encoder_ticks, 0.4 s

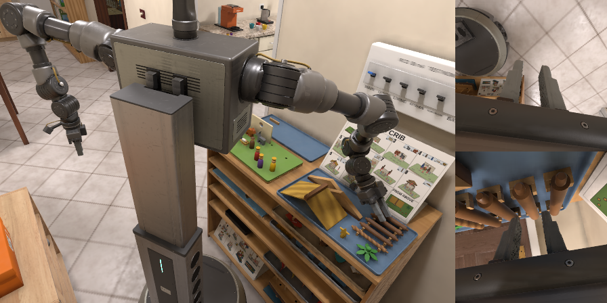R joints 67 48 -132 69 -73 -23 65, 307 -679 52, -35 -68 -64, 89 -46 0, 29. L joints 20 104 -121 128 11 -25 39, 7 527 124, -1 0 -100, 63 78 0, 23. Torso joints 934. Base. Camera -609 -432 862, 73 33 -59, 43 -90 4
2807,2596,541,2836,1219,1787,2785,29,2279,3226,667,3508,2172,1760,2496,23,934,0,0,2048

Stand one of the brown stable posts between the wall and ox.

2750,2582,590,2776,1234,1773,2752,29,2279,3227,667,3508,2171,1760,2496,23,933,0,0,2048
